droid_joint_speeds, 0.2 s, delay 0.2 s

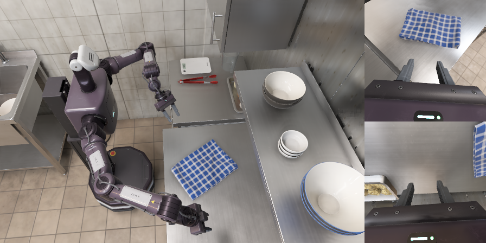R joints 106 72 -89 49 -77 8 63, 575 -631 1034, 53 5 -84, -9 100 0, 50. L joints 86 35 -71 122 -68 -18 -61, 466 -52 1033, 44 -55 -71, -78 -62 0, 50. Torso joints 671. Camera 463 -913 2172, 3 59 -81, 100 -8 -2

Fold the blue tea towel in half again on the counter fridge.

done
